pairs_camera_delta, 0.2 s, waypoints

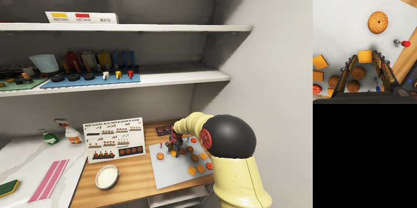R 138 379 821, 0 82 57, -58 -47 67, 56. Base. Camera 807, 0 -82 -57

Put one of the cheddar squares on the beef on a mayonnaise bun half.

position x=+0 y=+1 z=+1 rotation rx=+0.1 ry=+0.0 rz=+0.0 grip=-10 | base forward=+0 left=+0 turn_left=+0.0
